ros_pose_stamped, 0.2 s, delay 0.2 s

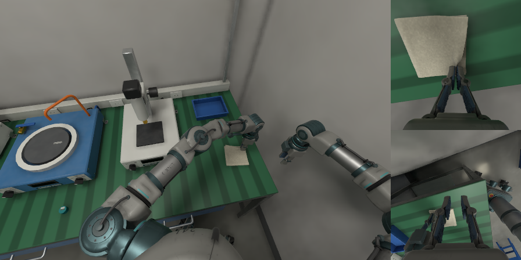R 557 -208 937, 0 0 -100, -94 -33 0, 22. L 612 -30 826, -2 0 -100, 94 33 -2, 3. Base. Camera 86 26 1636, 53 24 -81, 40 -92 0
right_pose: {position: {x: 0.5573, y: -0.2081, z: 0.9372}, orientation: {x: -0.816, y: 0.579, z: -0.002, w: 0.000}}
right_gripper: {position: 0.0220}
left_pose: {position: {x: 0.6122, y: -0.0301, z: 0.8264}, orientation: {x: -0.580, y: -0.815, z: 0.005, w: 0.006}}
left_gripper: {position: 0.0026}
base: {forward: 0.0000, left: 0.0000, turn_left: 0.000}

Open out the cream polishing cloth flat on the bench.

right_pose: {position: {x: 0.5571, y: -0.2077, z: 0.9373}, orientation: {x: -0.816, y: 0.579, z: -0.002, w: 0.000}}
left_pose: {position: {x: 0.6061, y: -0.0266, z: 0.8462}, orientation: {x: -0.580, y: -0.814, z: 0.005, w: 0.006}}
left_gripper: {position: 0.0059}
base: {forward: 0.0000, left: -0.0002, turn_left: 0.000}
